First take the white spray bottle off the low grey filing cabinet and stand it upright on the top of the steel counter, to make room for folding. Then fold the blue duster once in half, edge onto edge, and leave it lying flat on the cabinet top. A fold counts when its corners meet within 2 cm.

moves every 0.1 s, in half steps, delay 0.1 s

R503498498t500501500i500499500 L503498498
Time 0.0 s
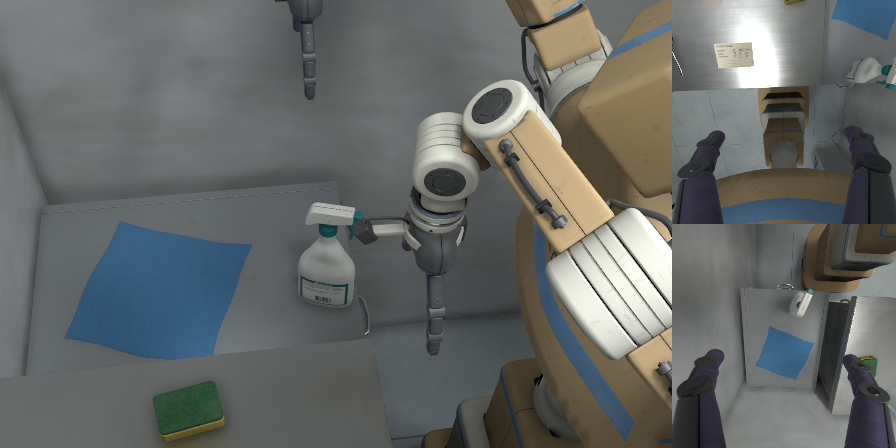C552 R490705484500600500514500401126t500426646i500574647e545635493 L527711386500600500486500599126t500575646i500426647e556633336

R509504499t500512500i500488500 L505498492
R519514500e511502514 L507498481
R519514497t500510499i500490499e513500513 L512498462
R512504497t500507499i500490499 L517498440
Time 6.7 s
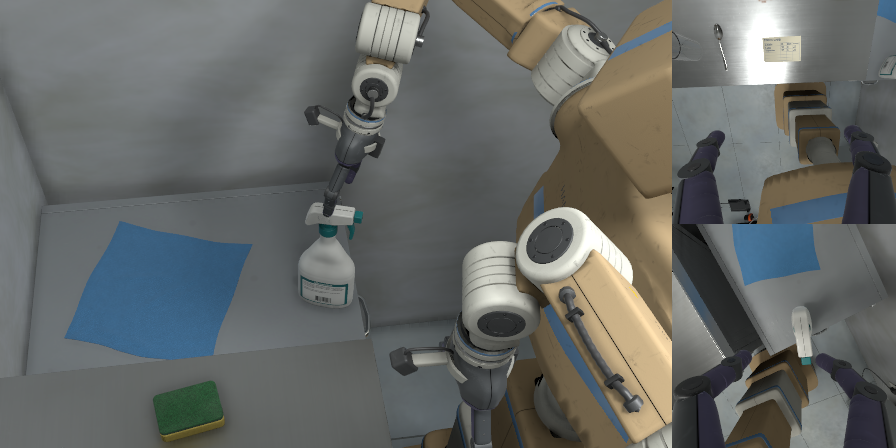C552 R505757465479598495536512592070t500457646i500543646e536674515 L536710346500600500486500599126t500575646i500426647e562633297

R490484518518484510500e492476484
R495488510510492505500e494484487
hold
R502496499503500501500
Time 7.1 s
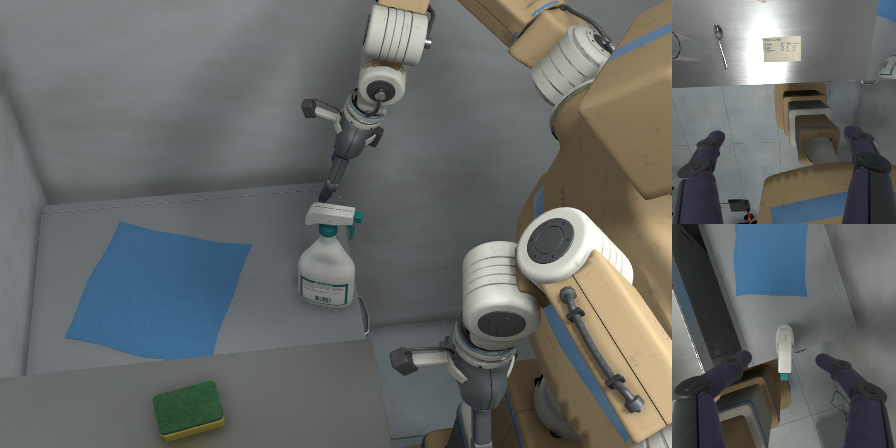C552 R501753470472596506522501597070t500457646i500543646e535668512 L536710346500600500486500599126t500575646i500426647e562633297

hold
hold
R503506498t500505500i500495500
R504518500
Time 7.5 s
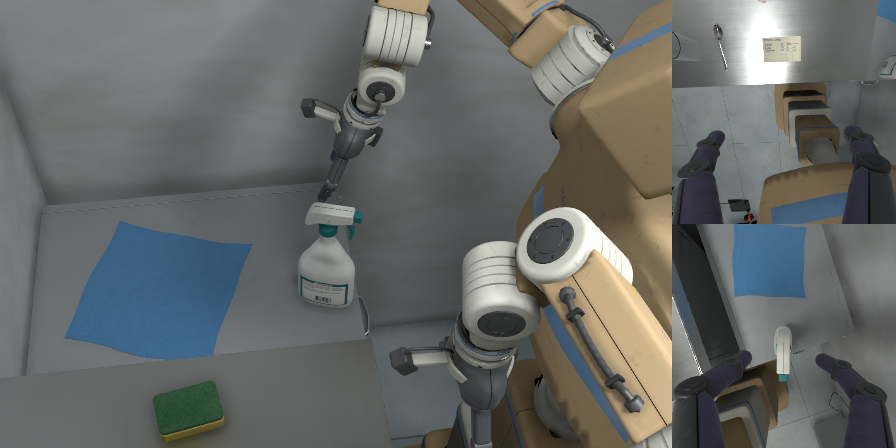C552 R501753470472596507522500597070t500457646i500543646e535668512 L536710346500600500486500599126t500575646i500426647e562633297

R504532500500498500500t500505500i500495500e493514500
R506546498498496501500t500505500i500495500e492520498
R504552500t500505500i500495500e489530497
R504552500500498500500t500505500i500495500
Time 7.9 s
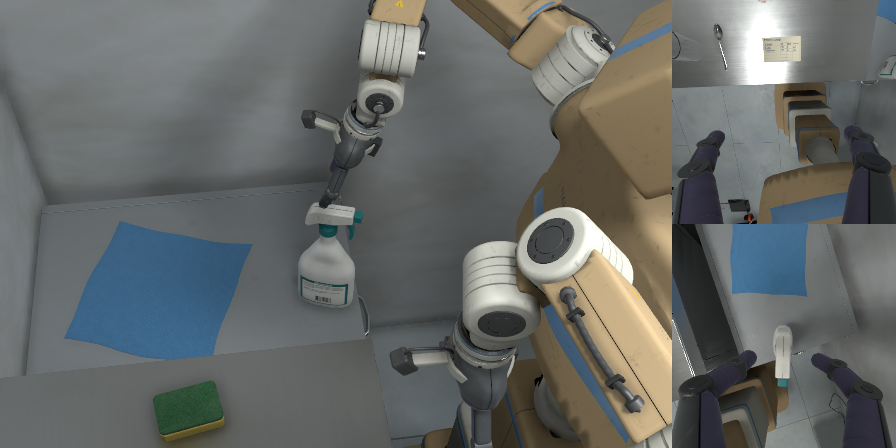C552 R502761470472596506521500598058t500463646i500537646e533671512 L536710346500600500486500599126t500575646i500426647e562633297

R502548499t500505500i500495500
R501542497t500505500i500495500
R501538497t500505500i500495500
R500534500t500505500i500495500
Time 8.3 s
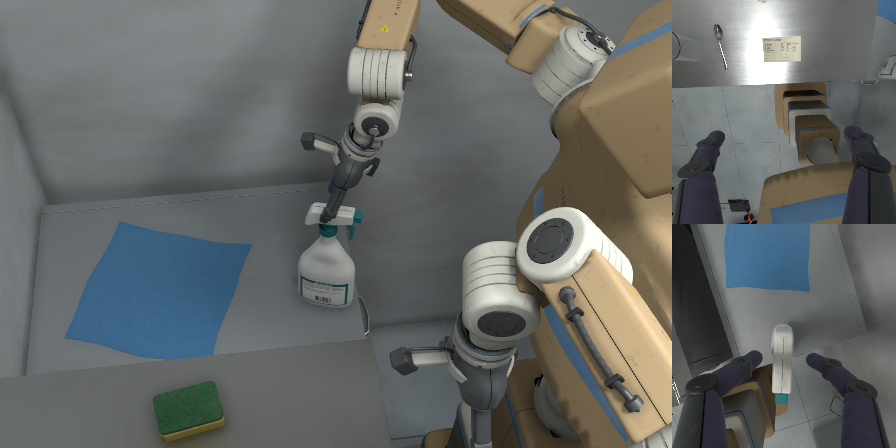C552 R501772470472596506520500598046t500469646i500531647e530678511 L536710346500600500486500599126t500575646i500426647e562633297

R502526499t500505500i500495500
R502514499t500505500i500495500
R502506499t500505500i500495500
Rt500505500i500495500
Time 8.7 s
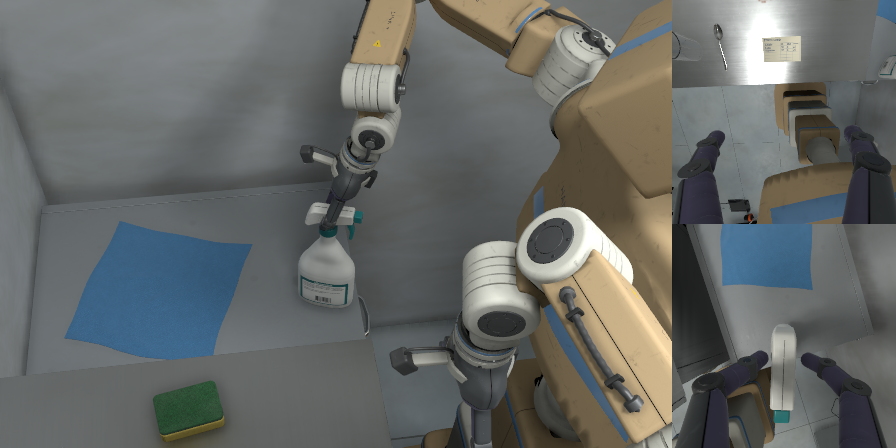C552 R501778470472596506520500598033t500475646i500526647e529682510 L536710346500600500486500599126t500575646i500426647e562633297

Rt500505500i500495500
Rt500505500i500495500
Rt500499500i500495500
Rt500498500i500495500
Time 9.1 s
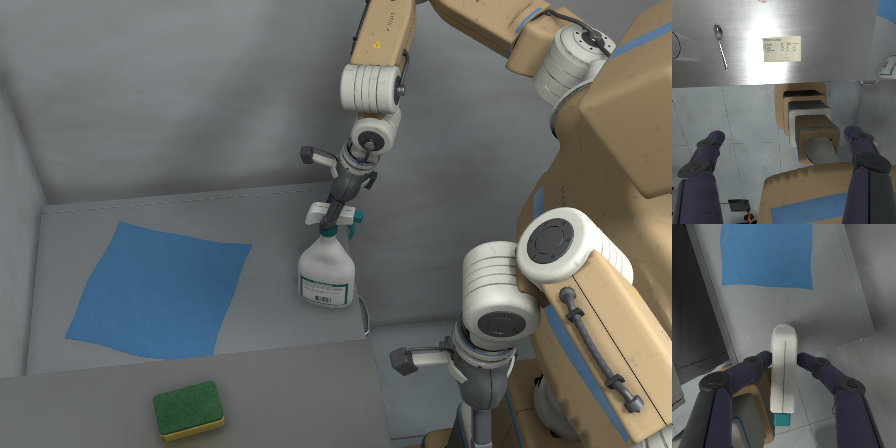C552 R501779470472596506520500598022t500481646i500520647e530682510 L536710346500600500486500599126t500575646i500426647e562633297

Rt500514495i500482493
Rt500528487i500466480
Rt500536479i500455467
hold
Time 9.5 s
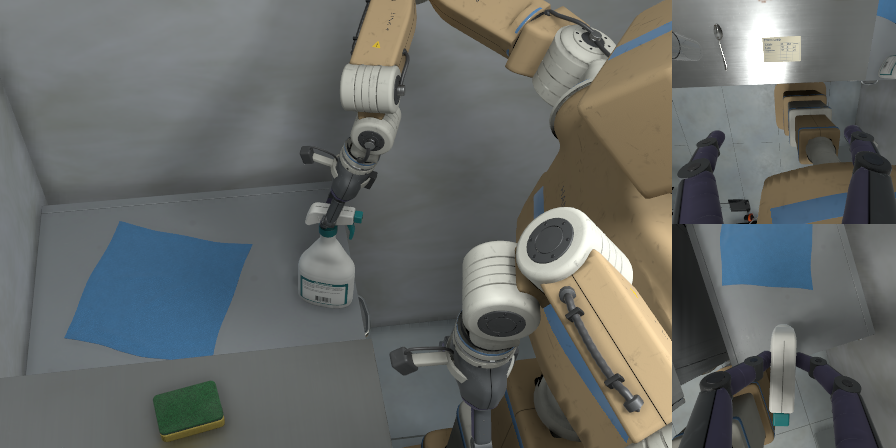C552 R501779471472596506520500598017t500482646i500516646e530683510 L536710346500600500486500599126t500575646i500426647e562633297

Ri500455468
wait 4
R503494498
hold
R501492497
hold
hold
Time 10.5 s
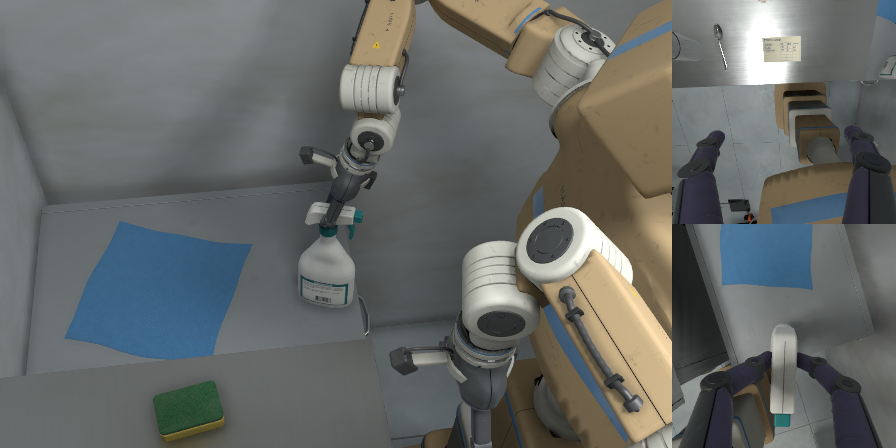C552 R501779471472596506520500598017t500483645i500516646e529682510 L536710346500600500486500599126t500575646i500426647e562633297

R504480495501498502500
R504464491501496502500
R502440485498496501500
R503416479500494500500
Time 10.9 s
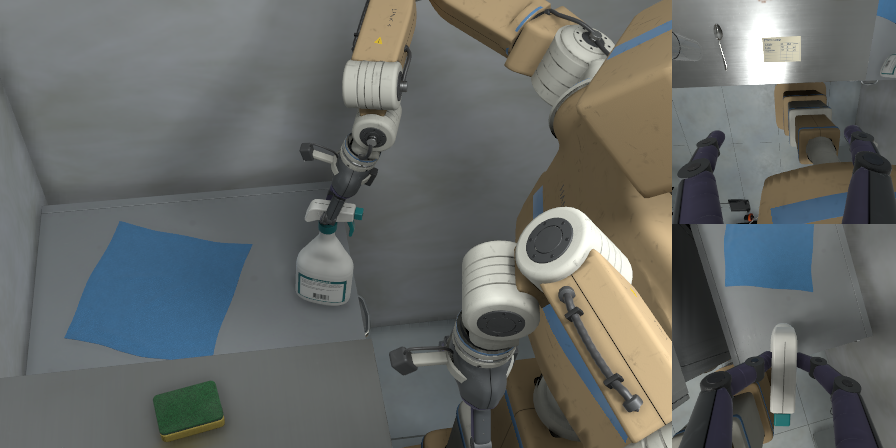C552 R501775470471596506518500598017t500483645i500516646e529681510 L536710346500600500486500599126t500575646i500426647e562633297

R505406471500490500500
R503404463500488500500
R502400454500484500500e504428472
R504398446502482499500e504420465
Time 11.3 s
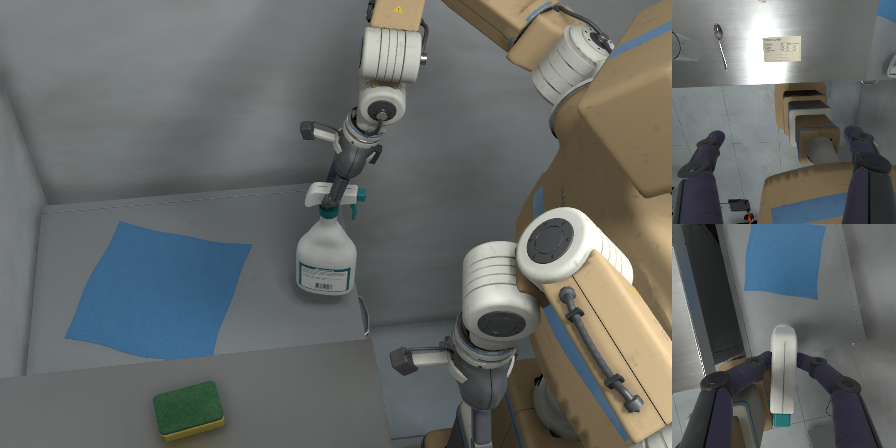C552 R501756463470595503511501599017t500483645i500516646e531671509 L536710346500600500486500599126t500575646i500426647e562633297

R504398443502480499500e512418462
R504396443500478500500e523418465
R504398443499478498500e524430466
R503402441499480498500e518444465
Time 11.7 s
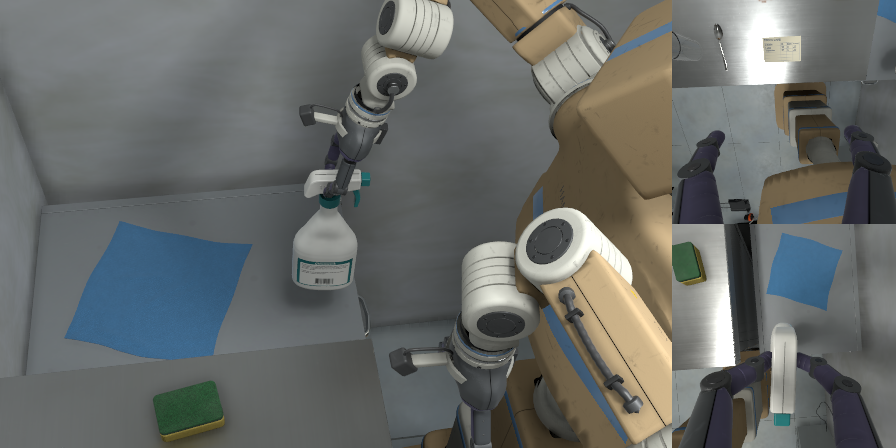C552 R501736451470595499496500600017t500483645i500516646e533653501 L536710346500600500486500599126t500575646i500426647e562633297

R503416434500482500500e509452454
R502434425500484500500e498460444
R502458413500486500500e487470430
R504482405500488500500e478480420
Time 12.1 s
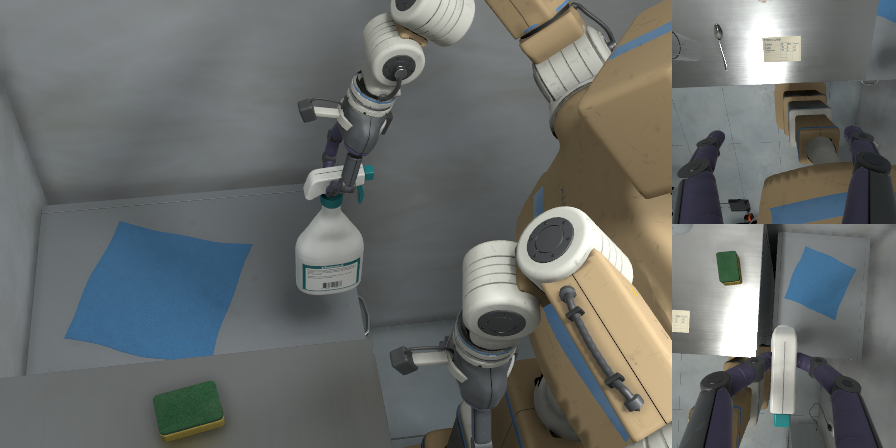C552 R500720437471596495483499599017t500483645i500516646e535642492 L536710346500600500486500599126t500575646i500426647e562633297

R505496402499490498500e477488415
R504498398497492499500e480492411
R505498400498492501500e484498411
R505498402498492501500e488502410
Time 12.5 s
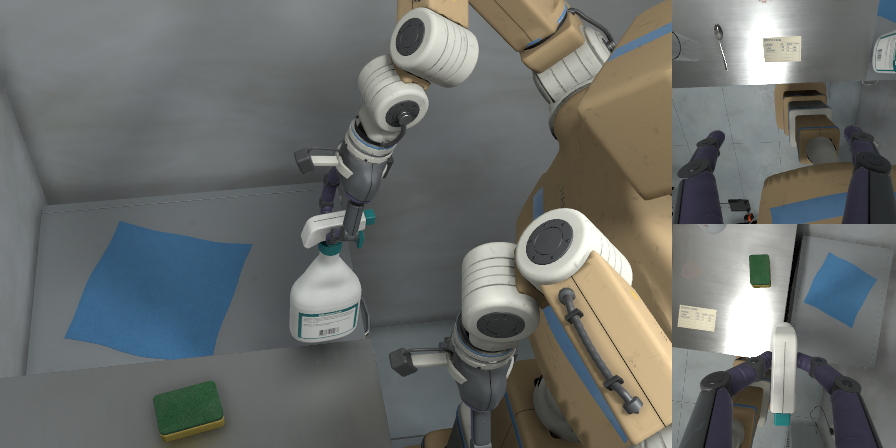C552 R500721415472596494476500597017t500483645i500516646e531639473 L536710346500600500486500599126t500575646i500426647e562633297

R505498402498490501500e493504414
R503500408498490501500e497508417
R504508427498494501500e498512433
R504518450498496501500e496516453
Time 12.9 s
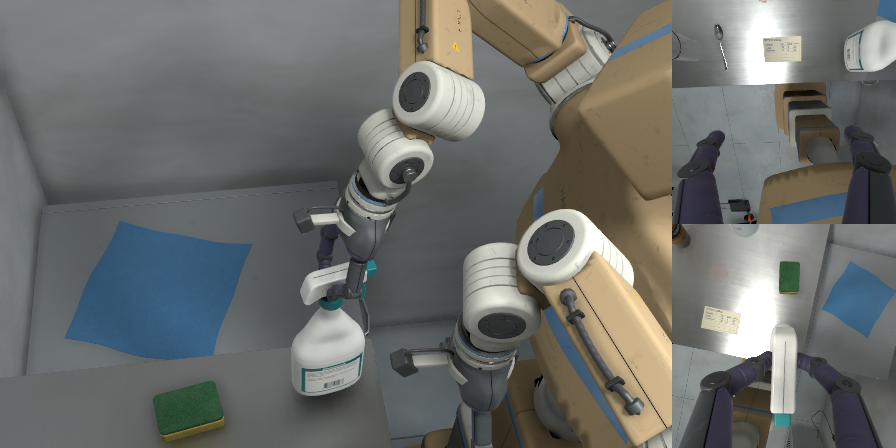C552 R500722394473596492470499595017t500483645i500516646e529639454 L536710346500600500486500599126t500575646i500426647e562632297

R503520479e492516476
R502522499e490516492
R503518505e490512499
R503512505e492510498
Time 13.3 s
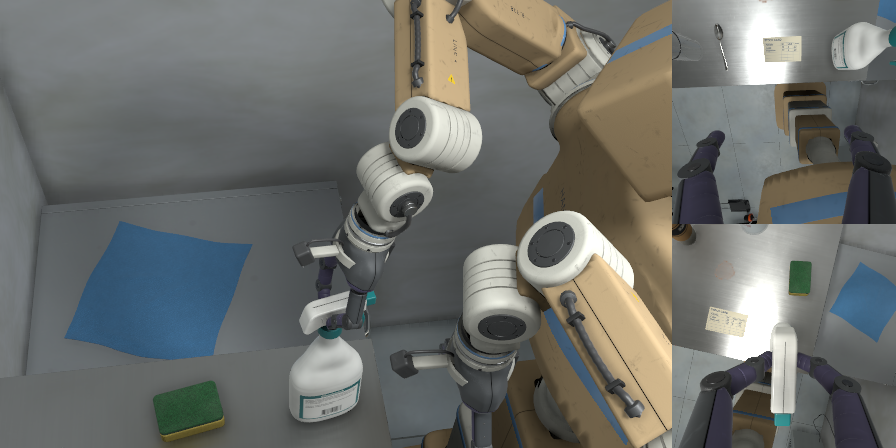C552 R500729390473596491468500595017t500483645i500516646e528643447 L536710346500600500486500599126t500575646i500426647e562633297

R504504502e494506499
R503500501e497504499
R503496501e500502500
Re500502500
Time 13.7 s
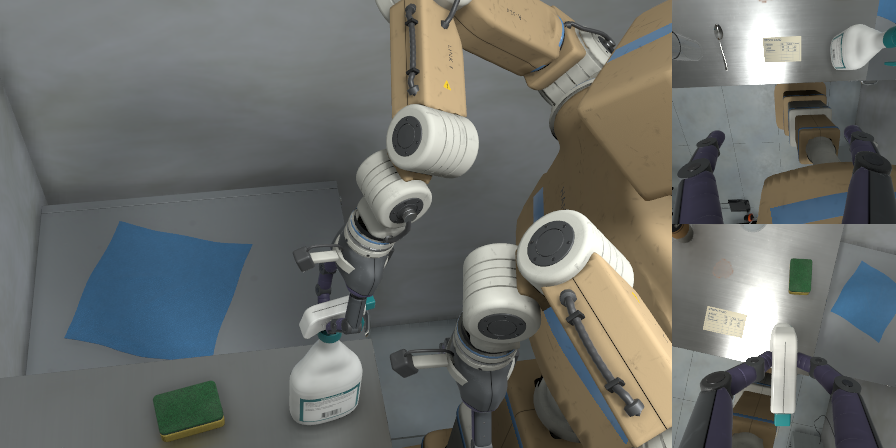C552 R500731390473596491468500595017t500483645i500516646e526644446 L536710346500600500486500599126t500575646i500426647e562633297

hold
hold
hold
hold
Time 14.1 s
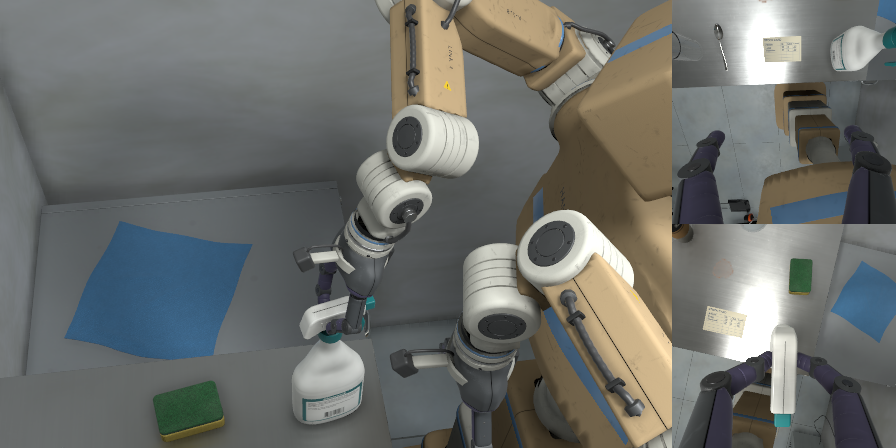C552 R500731390473596491468500595017t500483645i500516646e526645446 L536710346500600500486500599126t500575646i500426647e562633297

R502494503
R503496505
hold
hold
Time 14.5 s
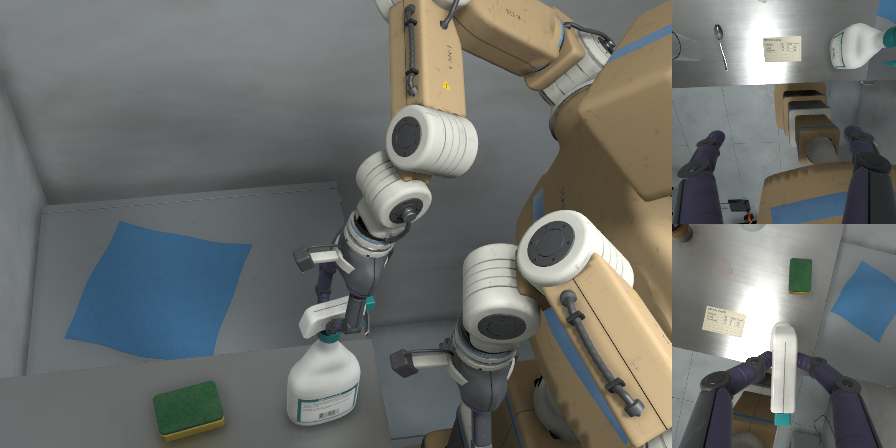C552 R500731390473596491468500595017t500483645i500516646e526645447 L536710346500600500486500599126t500575646i500426647e562633297

R504492502
hold
R502496503t500520491i500471485
Rt500502499i500497499
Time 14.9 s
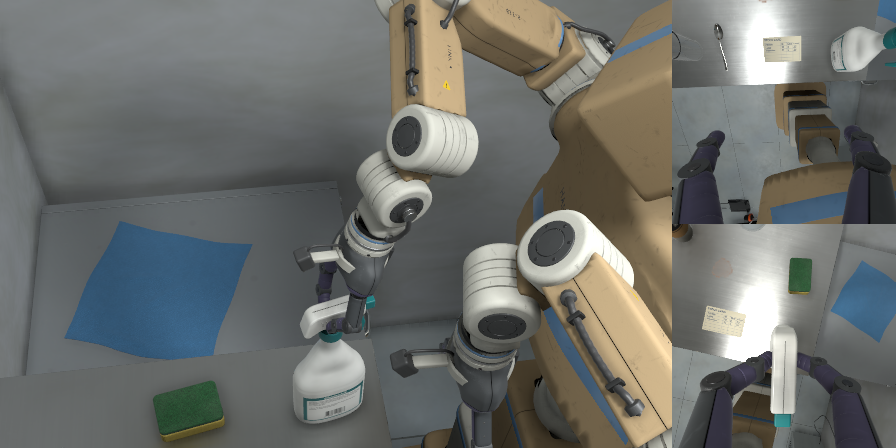C552 R500731390473596491468500595017t500483645i500516646e526645447 L536710346500600500486500599126t500575646i500426647e562633297

Rt500498500i500502500
Rt500496500i500503500
Rt500492500i500509500
R504498502t500477500i500522500
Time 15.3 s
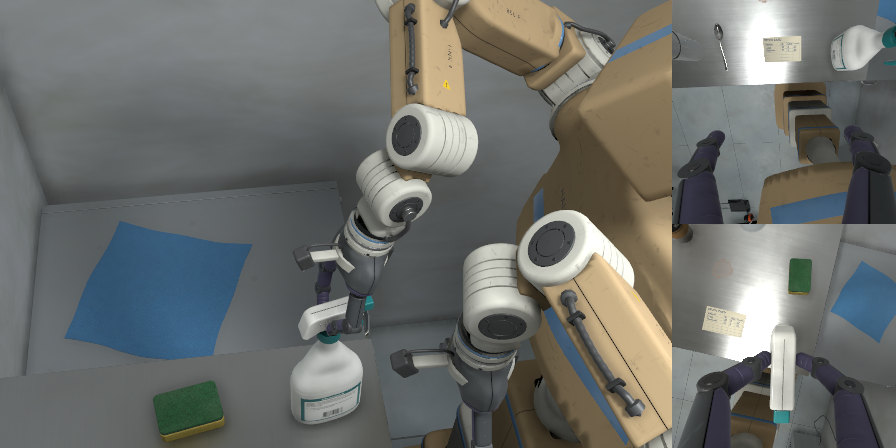C552 R500731390472596491468500595024t500479646i500520646e526645447 L536710346500600500486500599126t500575646i500426647e562633297

Rt500463498i500530500
Rt500463499i500536500
Rt500477500i500530499
Ri500519499
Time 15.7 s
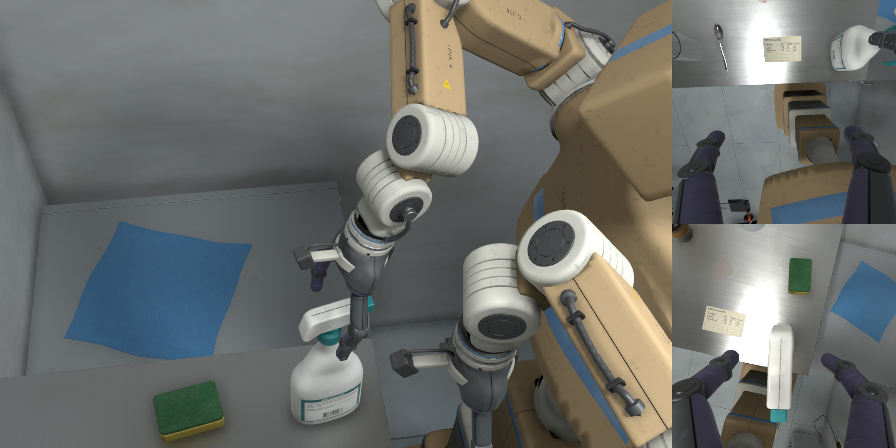C552 R500731390473596491468500595100t500438645i500555648e526645447 L536710346500600500486500599126t500575646i500426647e562633297

Rt500496500
Rt500498500
hold
hold
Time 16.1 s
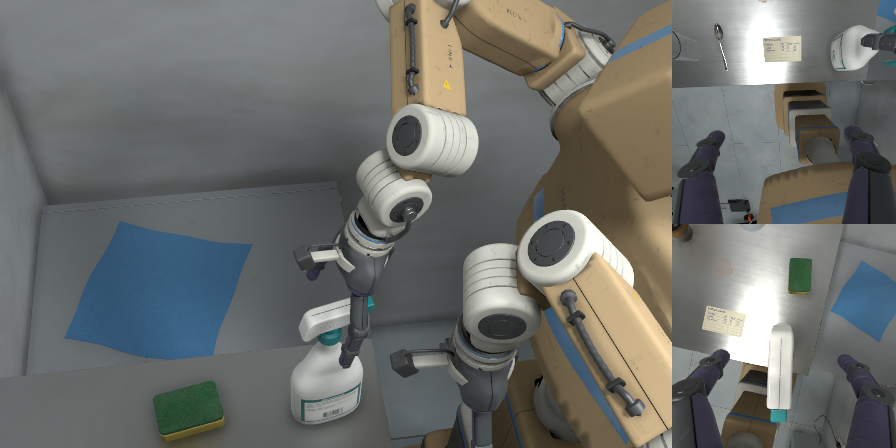C552 R501731390473596491468500595119t500432646i500568647e526645447 L536710346500600500486500599126t500575646i500426647e562633297

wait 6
R503492501
R504480502
R504460502
R507436503
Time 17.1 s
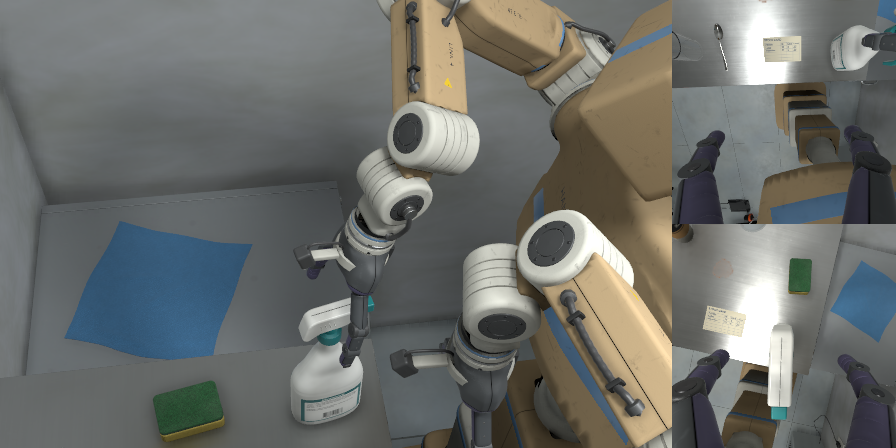C552 R501729390473596491468500595119t500432646i500568647e527644447 L536710346500600500486500599126t500575646i500426647e562633297

R505426508
R500426514500502500500
R486440530500506500500
R466466552501510497500
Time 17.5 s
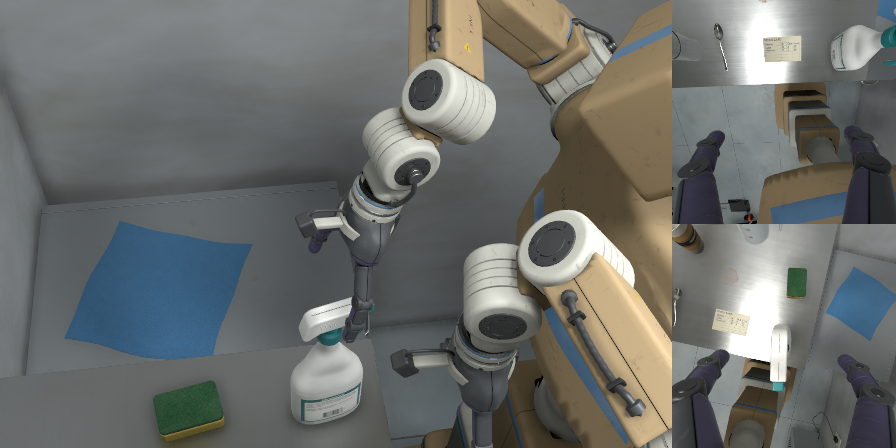C552 R501715392472596491469500595119t500432646i500568647e532637450 L536710346500600500486500599126t500575646i500426647e562633297

R449488570501514497500
R440496581501516497500
R442504584501516497500e490508544
R442514584501516497500e488512541
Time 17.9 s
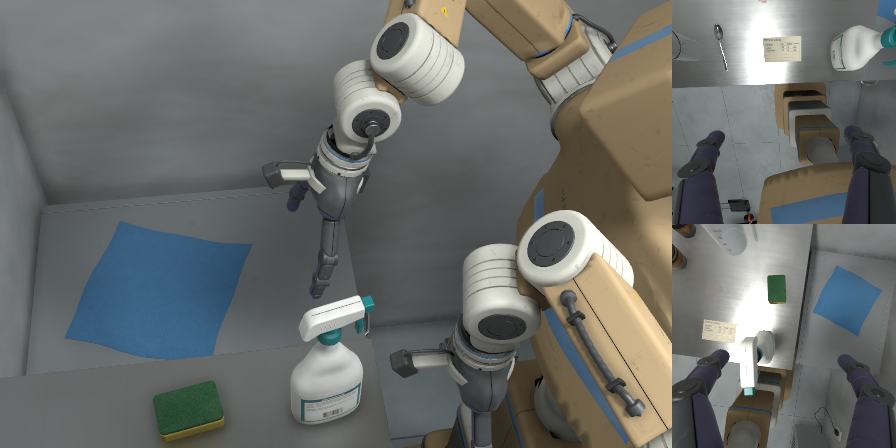C552 R491711405473596493478501598119t500432646i500568647e531637460 L536710346500600500486500599126t500575646i500426647e562633297

R444524580502516499500
R446538576502516499500
R448550571502514499500
R446556572500514500500
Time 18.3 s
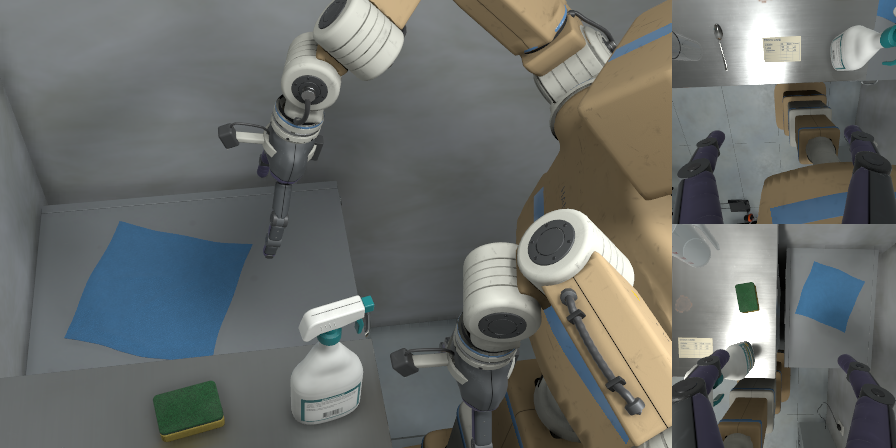C552 R478716423475597497490501599119t500432646i500568647e528641469 L536710346500600500486500599126t500575646i500426647e562633297

R450554571500514500500
R452554570500514500500
R449556572502514499500
R449554570502512499500e473552510
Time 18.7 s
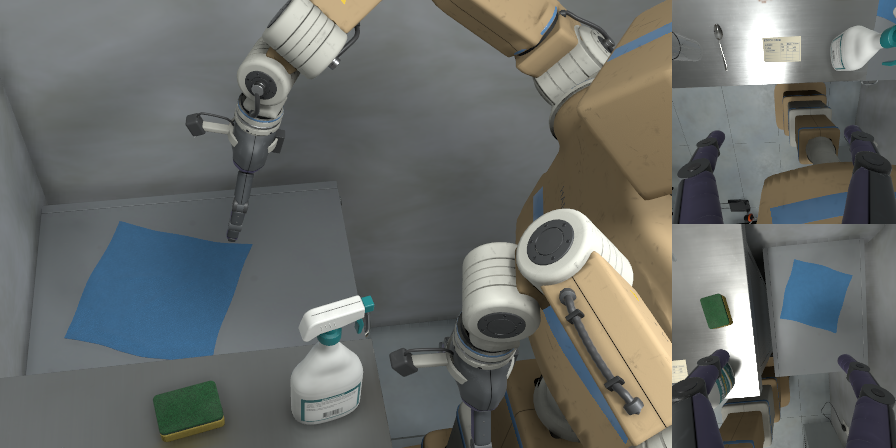C552 R466729439477597499501501600119t500432646i500568647e523649475 L536710346500600500486500599126t500575646i500426647e562633297

R448556571500514500500e472558508
R448556568500514500500e473560503
R451554569500514500500e472562494
R452552566500512500500e473566484
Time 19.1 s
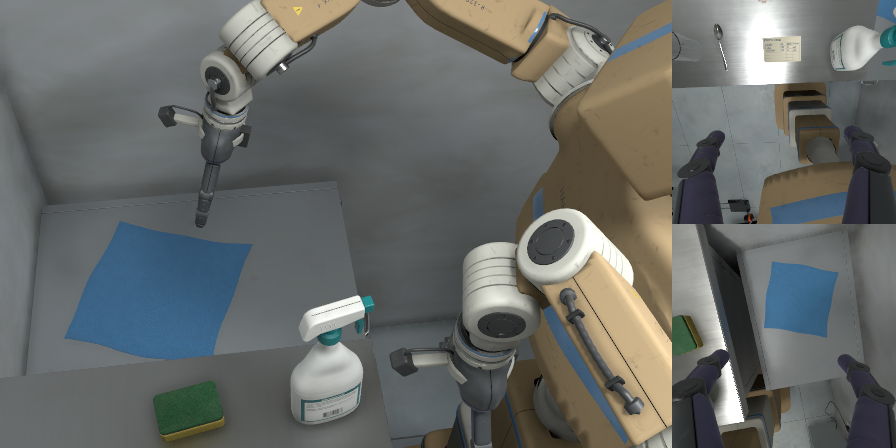C552 R454742455479598502511501599119t500432646i500568647e517661477 L536710346500600500486500599126t500575646i500426647e562633297

R460544556501510502500e477560474
R472530539503508501500e484546470
R486514518501504502500e490530476
R496502505e494518483
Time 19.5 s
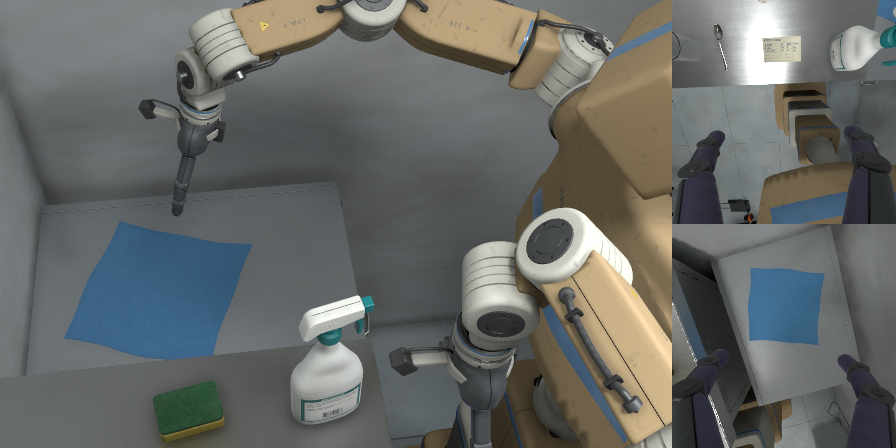C552 R445753468480598504518500598119t500432646i500568647e513673474 L536710346500600500486500599126t500575646i500426647e562633297

hold
hold
hold
hold
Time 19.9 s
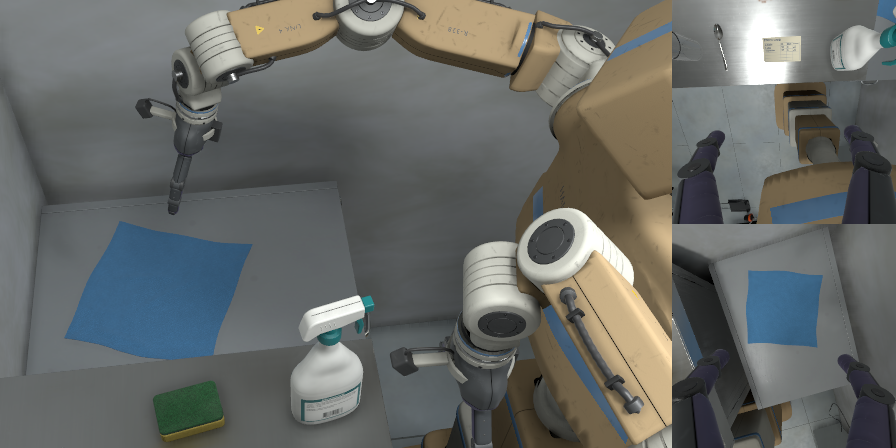C552 R444753468480598504519500598119t500432646i500568647e512675473 L536710346500600500486500599126t500575646i500426647e562633297

hold
R508498497500502500500
R510498496
hold
hold
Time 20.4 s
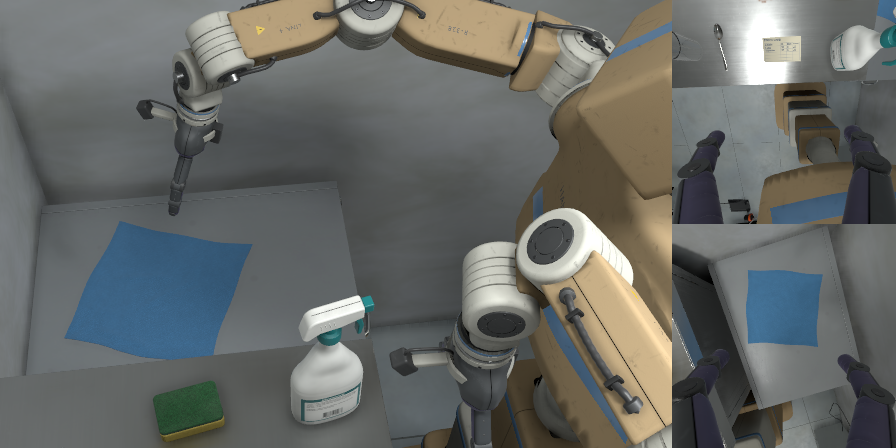C552 R444753468480598504520500598119t500432646i500568647e512674473 L536710346500600500486500599126t500575646i500426647e562633297

hold
R505500497 L503502498
R505508497e499514491 L503510498e493518500
R504518500e497524492 L504520500e487534499
R506528501e498534494 L503530501e487544499
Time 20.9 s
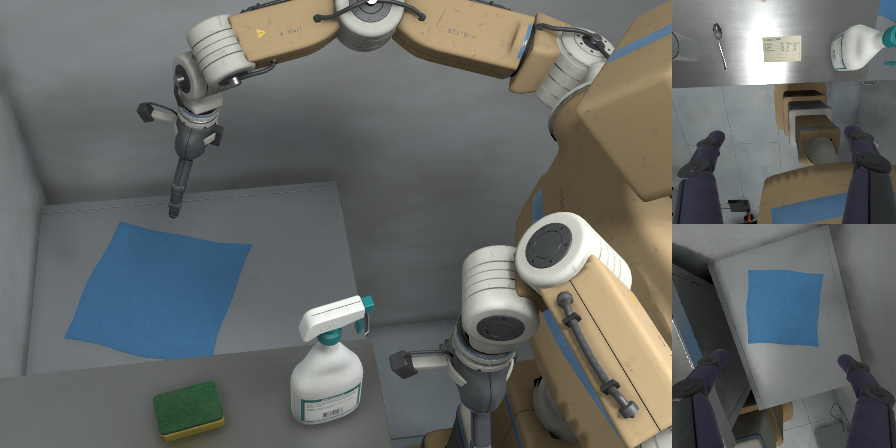C552 R444755468480598504520500598119t500432646i500568647e512675473 L536712346500600500486500599126t500575646i500426647e561634297

R504534500e498540494 L502536499e486550500
R506546498e497548495 L503546498e483558499
R504550500e497552495 L502550499e482558497
R504550500e497552495 L504552500e483558499
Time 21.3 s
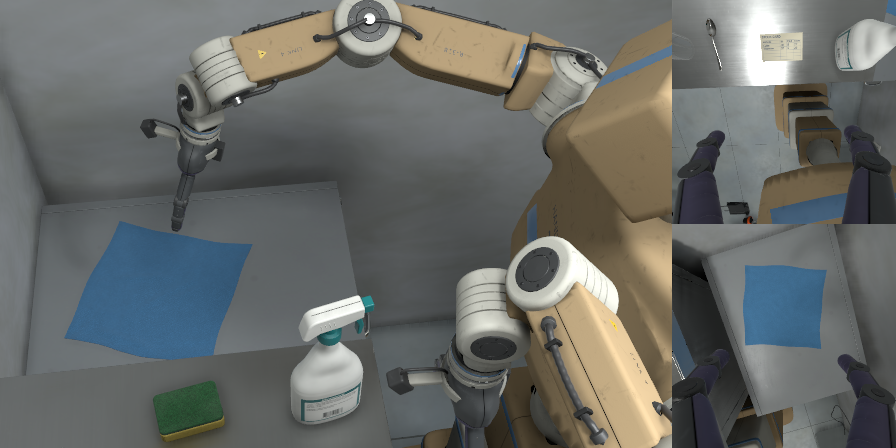C552 R444765468480598504520500598119t500432646i500568647e512683474 L536722346500600500486500599126t500575646i500426647e559645296

R504540500e497546495 L504542500e488552500
R506536498e497544495 L503538498e490550499
R506538498e497546495 L502540499e490550499
R504540500e496546493 L502540499e491548501
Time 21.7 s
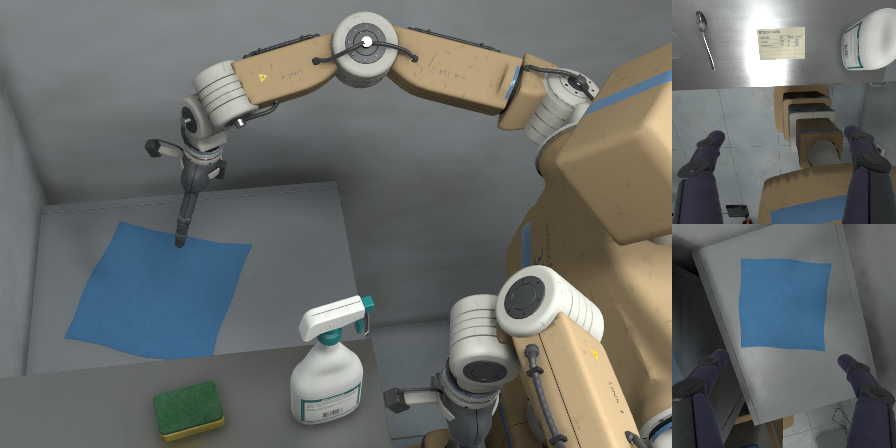C552 R444775468480598504520500598119t500432646i500568647e512693474 L536732346500600500486500599126t500575646i500426647e556656295

R504540500e496544493 L504540500e491548501
R504538500e497544495 L504540500e490548499
R506536501e497544495 L504538500e491548501
R504538500e497544495 L502538499e491548501
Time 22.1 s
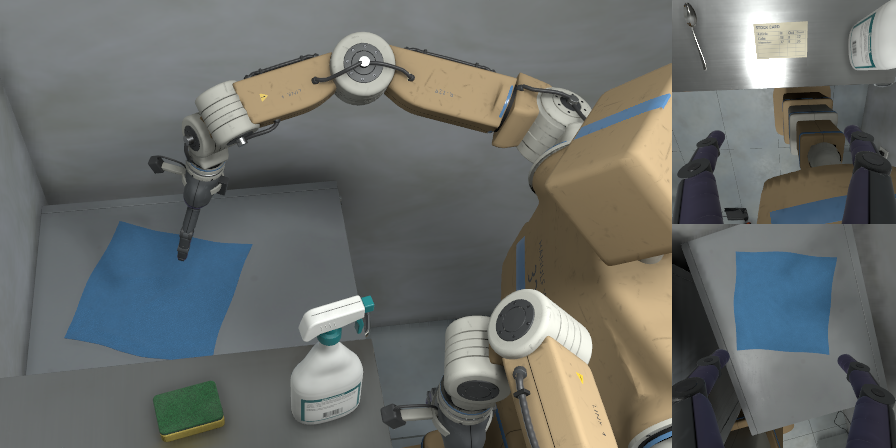C552 R444784468480598504520500598119t500432646i500568647e512702475 L536741346500600500486500599126t500575646i500426647e554667295

R506540498e497546495 L502540499e490550499
R504540500e497546495 L503540498e490548499
R504536500e496542493 L504538500e493544500
R503534498e497540495 L503536501e494542502
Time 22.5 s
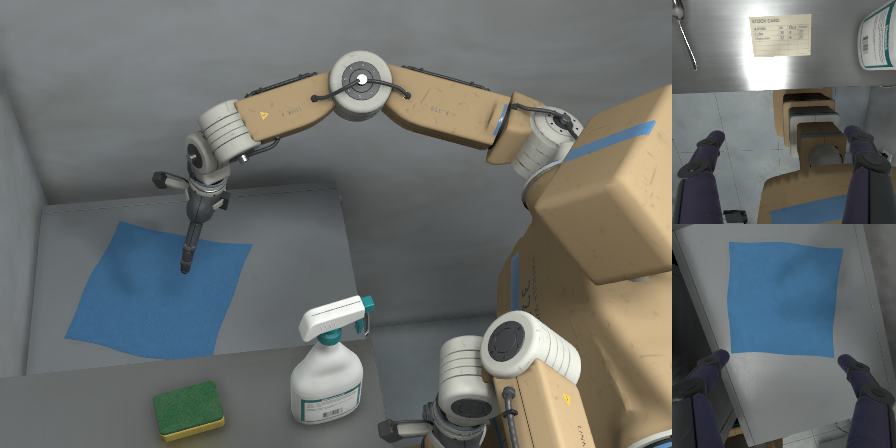C552 R444794468480598504520500598119t500432646i500568647e512711475 L536750346500600500486500599126t500575646i500426647e553677295

R506534498e497542495 L504536500e496542500
R504538500e495544496 L503538498e494544499
R504538500e495544496 L502540499e494542499
R504536500e495542496 L502538499e496542500
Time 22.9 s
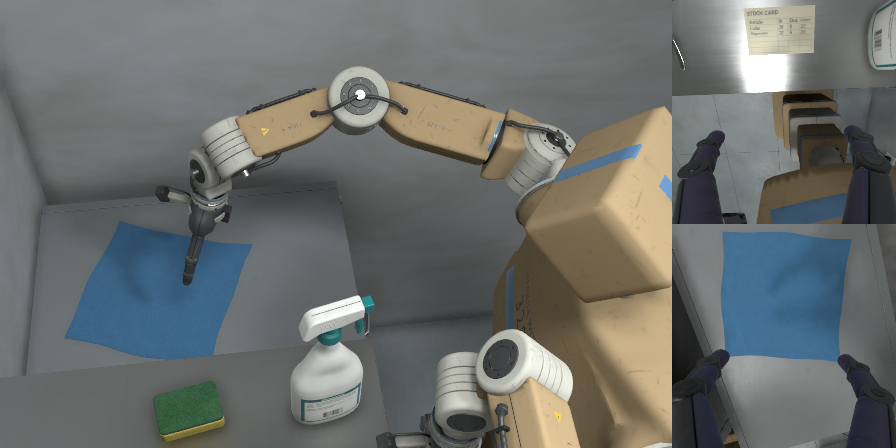C552 R445802468480598504520500598119t500432646i500568647e511719476 L536759346500600500486500599126t500575646i500426647e552686295

R504536500e495542496 L504536500e496542500
R504534500e495542496 L504536500e496542500
R503530498e495540496 L503534498e497540499
R503522498e497534495 L503524498e500534500
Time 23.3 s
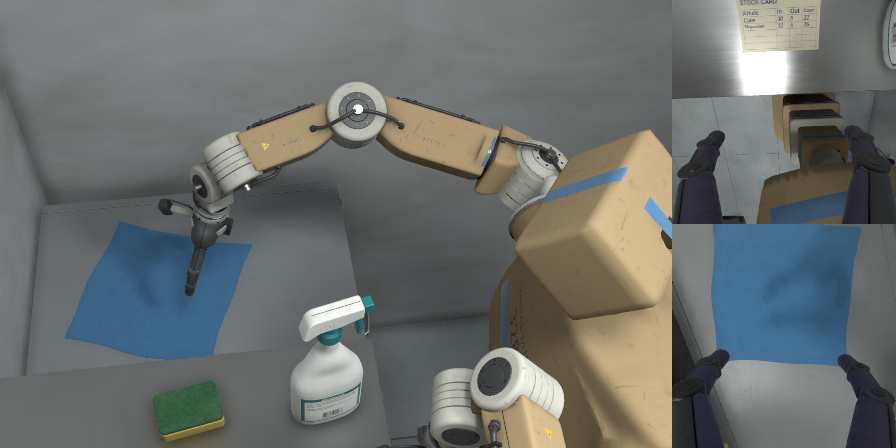C552 R445811468480598504520500598119t500432646i500568647e511727477 L536768346500600500486500599126t500575646i500426647e551695295

R504512500e497524495 L503514501e501522502
L503504501
hold
hold
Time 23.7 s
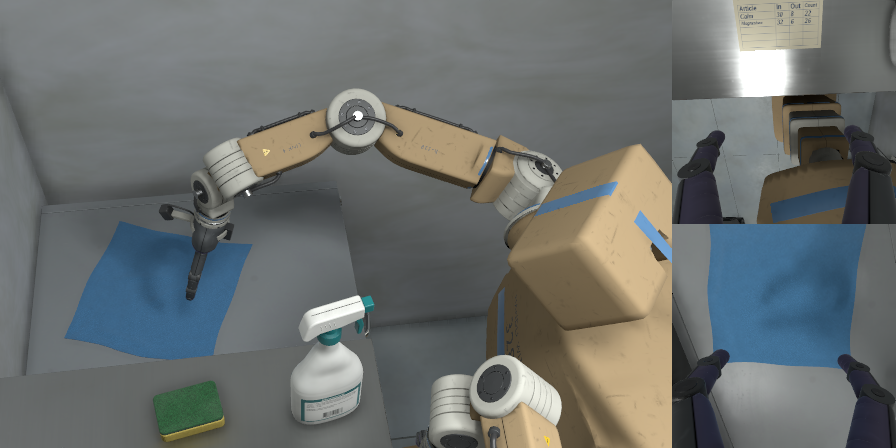C552 R444813468480598504520500598119t500432646i500568647e511732478 L536770346500600500486500599126t500575646i500426647e552700295

hold
hold
R503508498
R503520498
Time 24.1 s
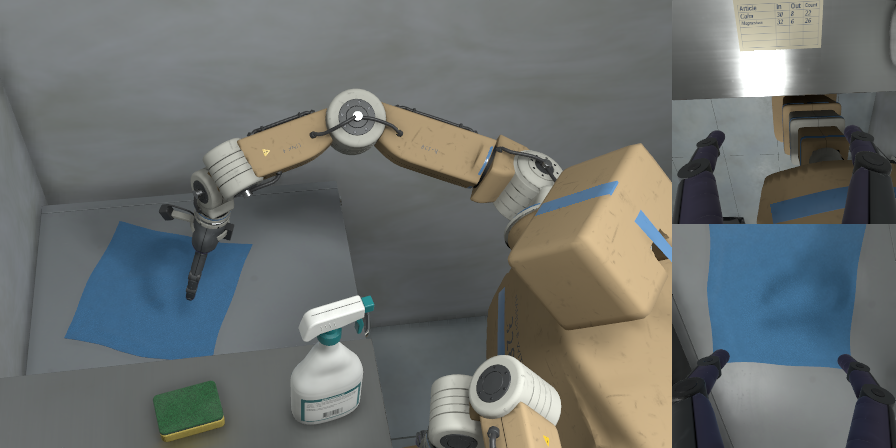C552 R445814468480598504520500598119t500432646i500568647e511732478 L536770346500600500486500599126t500575646i500426647e552700295

R503538501e492534495
R503556501e489548497
R504566500
R502566499
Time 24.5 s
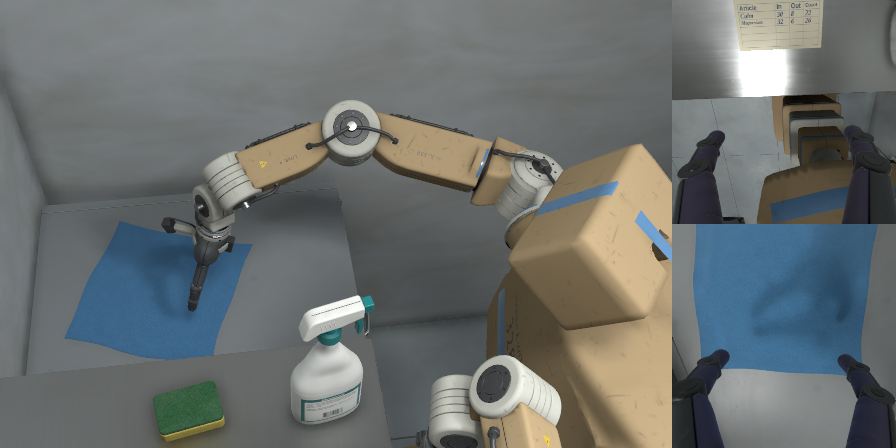C552 R444824468480598504520500598119t500432646i500568647e510738478 L536770346500600500486500599126t500575646i500426647e552700295

R502558499
R503546498
R504534500
R504520500
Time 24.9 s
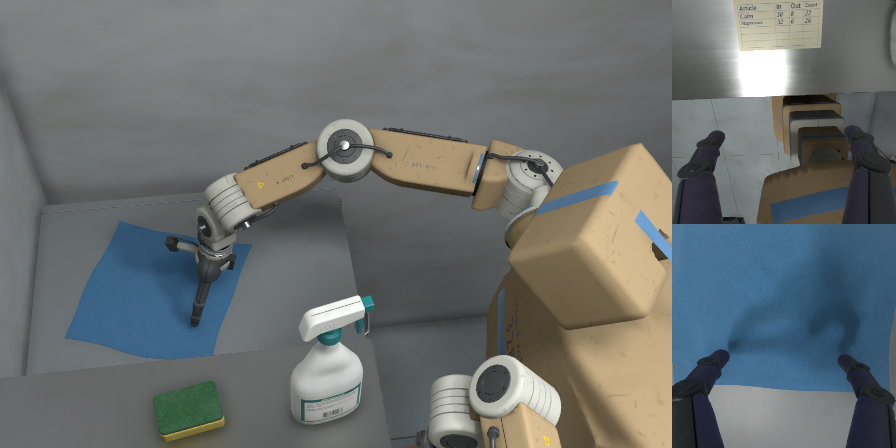C552 R444836468480598504520500598119t500432646i500568647e509746476 L536770346500600500486500599126t500575646i500426647e552700295

R503510498
R503504498
hold
hold
R503502501
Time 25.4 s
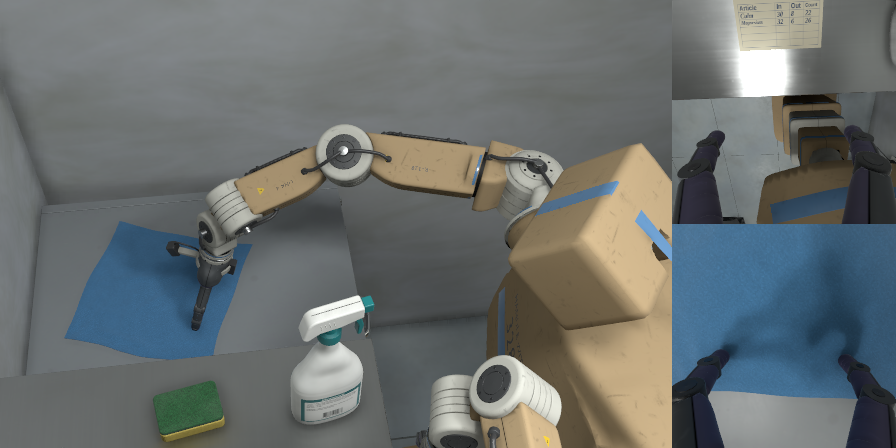C552 R444839468480598504520500598120t500432646i500568646e509749476 L536770346500600500486500599126t500575646i500426647e552700295

R503504501
R504504500
Rt500499501i500499501
Ri500498501
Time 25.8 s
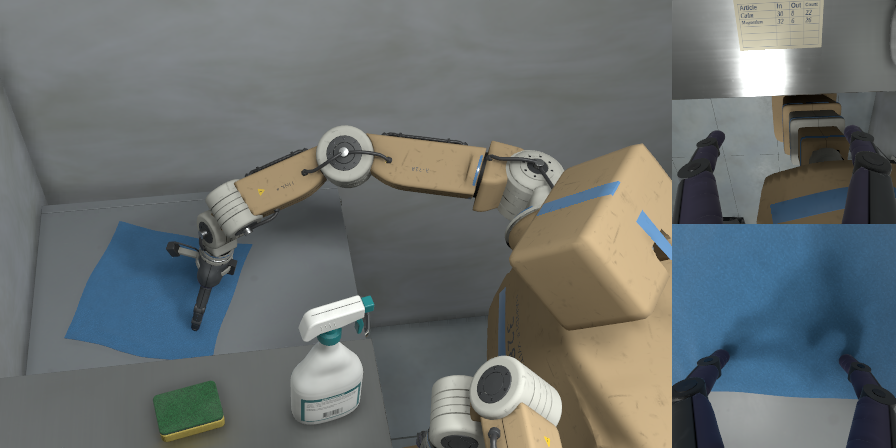C552 R444839468479598504520500598121t500432646i500569646e508749476 L536770346500600500486500599126t500575646i500426647e552700295

hold
R506504501
R511504503500496500500
R519502504501490497500
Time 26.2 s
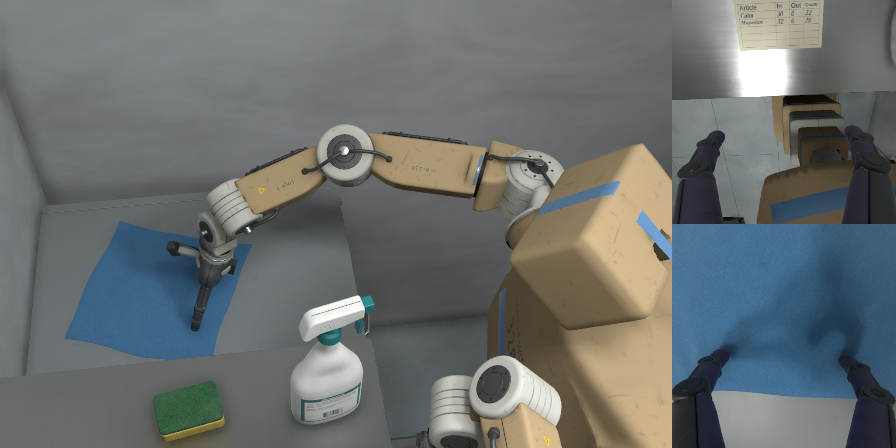C552 R444839468479598504519500598121t500431647i500569646e509749476 L536770346500600500486500599126t500575646i500426647e552700295

R536502508500484496500
R550502511500478496500t500501499
R562502513498474494500i500499500
R568502514500474493500
